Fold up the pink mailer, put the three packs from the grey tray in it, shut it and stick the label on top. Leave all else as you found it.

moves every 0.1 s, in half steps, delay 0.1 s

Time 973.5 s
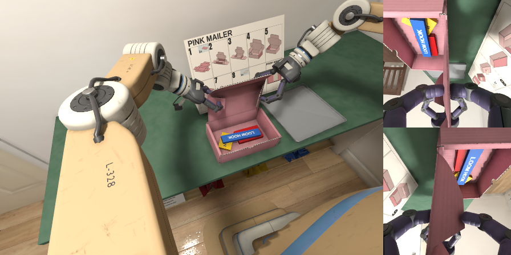C556 R545613357431567474527491404037t500473630i500527630e629553334 L513613351573567515472510596004t500510629i500489629e464549286

R498498500t500501500i500497500
R496498504t500505498i500492497
R494498505t500504499i500493498
R492496505
R494496505t500503499i500496499
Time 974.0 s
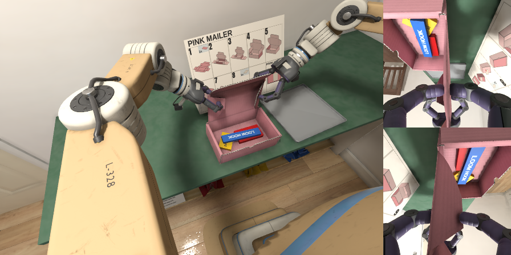C556 R544613358431567474527491404030t500476629i500523629e627553334 L513613351573567515472510596004t500510629i500489630e464549286

R494498503i500495499
R496498500t500503499i500495498
Rt500503500i500494499
Rt500504500i500494499
Rt500504499i500494498
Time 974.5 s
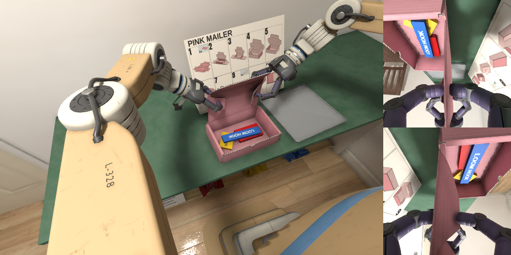C556 R542613360431567474527491404023t500480628i500519629e624552335 L513613351573567515472510595003t500509629i500489630e463549286

Rt500505499i500494498
Rt500505499i500494498
Rt500505499
Rt500505499i500495499
Rt500505498
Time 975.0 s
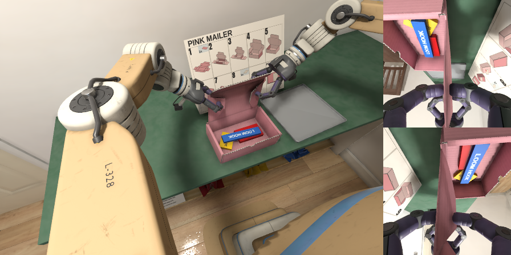C556 R542613360431567474527491404014t500483628i500514628e624552335 L513613351573567515472510595003t500509629i500489630e463549286

Rt500505498i500495499
Rt500505498i500495499
Ri500495499
Rt500505499i500495499
hold
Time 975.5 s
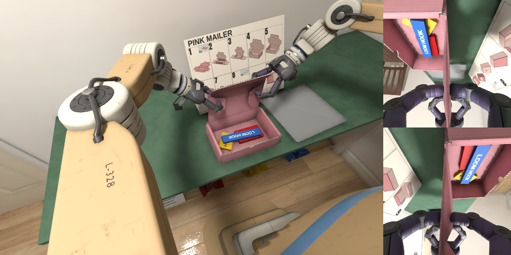C556 R542614360431567474527491404007t500487628i500511628e624552334 L513613351573567515472510596004t500509629i500489630e463549286

Rt500505499i500495499
Rt500505499i500494498 Li500518489
Rt500506497i500492496 Lt500486489i500523485
Rt500508496i500489494 Li500523484
R501498490504500502500t500510494i500486491 L503502490504498500500t500484488i500524484
R503498484510500505500t500508495i500488493 L505500486512498501500
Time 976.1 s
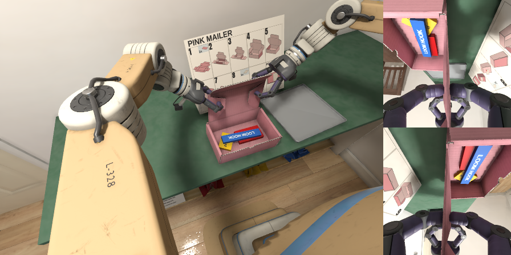C556 R542613360431567474527492404004t500489628i500510629e624552335 L513613351573567515472509596004t500509629i500489630e464549286

R504500480517500511500t500509494i500486491 L506502479520500502500
R506500475523500514500t500511493i500483489 L506502475526500502500
R508502471527500516500t500512492i500481487 L508504471530500501500
R509502469530500518500t500513492i500480487e566548472 L509506469534500501500
R509504467532500519500t500514491i500479486 L509508469536500501500
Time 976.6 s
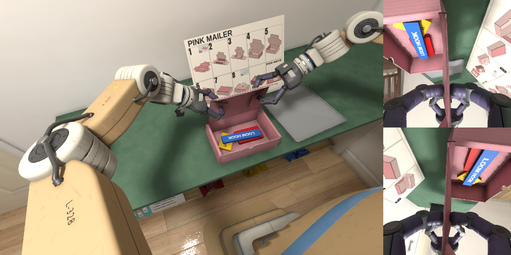C556 R544614355423563487528514405004t500490628i500510629e640560332 L514614346572563529473487595003t500509629i500489630e450557274

R509506467532498519500t500515490i500478485 L509510467538500501500
R509510469532496519500 L509512469538502501500
R509512469534496521500 L507516469540502503500
R507514469534498519500 L508518471540502503500
R507518469534498519500 L508520473538504503500
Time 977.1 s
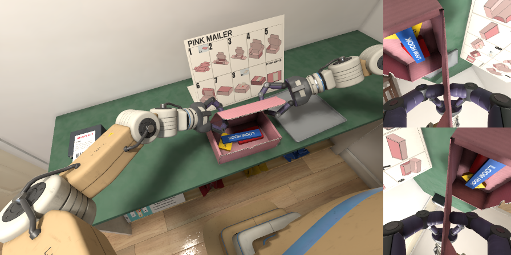C556 R546616347413549504524550417003t500490629i500510629e657573320 L517616338572548550476450583003t500509629i500489630e440570255

R506520473534496519500 L508522475538504503500
R506520475536494519500 L508524477538504503500
R504522476536494519500 L508526479539506505500
R504524478534494517500 L506526481539506505500
R503518484523496512500 L507520485528504502500
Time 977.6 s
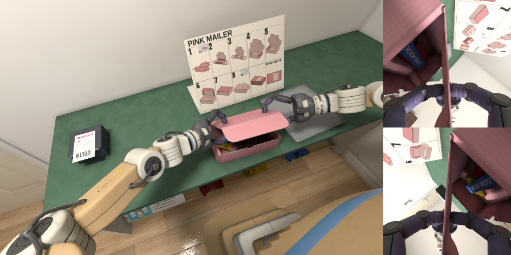C556 R548621340406531511518577439003t500490629i500510629e663580311 L518622332574531559483423562003t500509629i500489630e440578245

R501506492511500507500 L503508494512500501500
hold
hold
R499500494498500500500t500510493i500484490 L502504498500500498500t500489493i500517490
R499502492496502498500t500502499i500496498 L500506496498502496500t500497498i500505498
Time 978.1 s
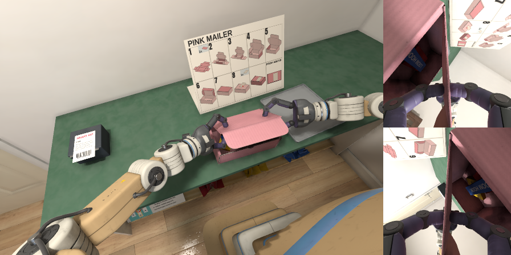C556 R548622340405528513516581443003t500490629i500510629e663582309 L519623331574529560484420558003t500509629i500489630e441579244

R501504490494502499500t500498500i500501500 L499506494496502496500t500502500i500499500
R503504492t500496500i500504500 L495504494496502498500t500504500i500496500
R518502498496500500500t500493500i500507500 L483500491496502498500t500507500i500493500
R537500505496500500500t500483501i500517500 L465498489496500498500t500517501i500483500
R547496510496500498500t500483501i500517500 L455494486496500498500t500517501i500483500
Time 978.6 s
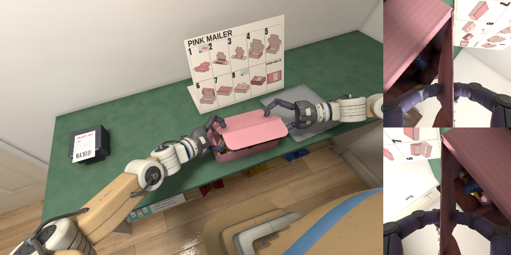C556 R551623339405529512516578439016t500483630i500515630e664582309 L516624330576530558483423561016t500516630i500484630e440578244

R551494514494500499500t500486501i500513500 L450492484496500498500t500515501i500487500
R562490517494500499500t500492501i500503501 L438490483494500499500i500497500
R574488522492500499500t500497500 L424488480492500497500t500499499i500502500
R580488523492500499500t500505499i500497500 L420488477492500497500t500495499
R580488523492500499500t500507499i500498500 L422488477492500497500t500494499
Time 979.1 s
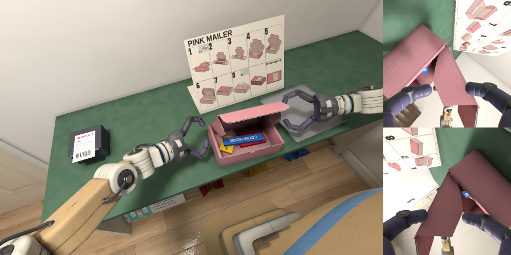C556 R568622344406532511517574435046t500465631i500528631e674574307 L498622326576532557481427566043t500532630i500472630e434572237

R551490512t500507500 L453490486t500496500i500501500
L484494495
R502498500t500502500
hold
R500498498
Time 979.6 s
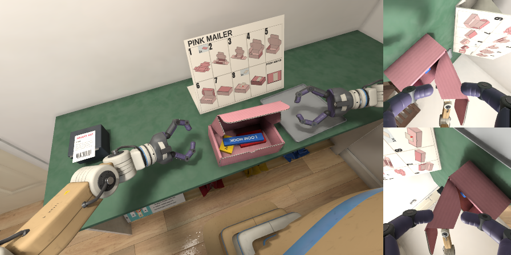C556 R577621346406532510518572432036t500474630i500526631e680569305 L489621324576532556481429568037t500527630i500473630e431568234

hold
R498498500 L502498500
R498498502 L502500502
hold
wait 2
R499500484485526507500 L511502491488474483500
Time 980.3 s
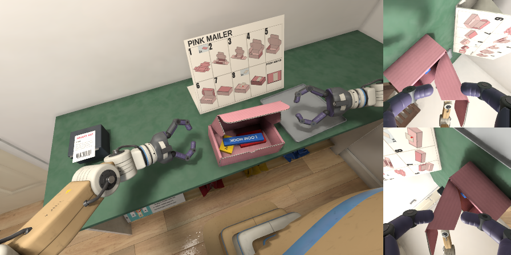C556 R577621347406532510518572433036t500474630i500526631e679569305 L490621324577532556481429568037t500527630i500473630e431568235

R496502472467550515500 L521504484477446464500
R495500466462560519500 L524502480472434458500
R495500470464562521500 L529502483472432458500
R490502473464562521500 L539502491474434460500
R481502471464560519500e471566448 L548500496479440466500
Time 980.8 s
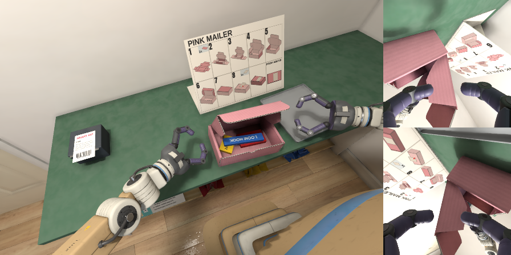C556 R575621341414527544472548417036t500474630i500526631e682579291 L496622321550527582429459557037t500527630i500474630e436579220

R467502471471552517500e451576450 L558500501486456477500
R451502472481542512500 L565498508493470487500
R440500475487532507500 L562494517495480494500
R438498481492522503500 L548490524498486496500
R445496493496516502500 L525486532500492498500
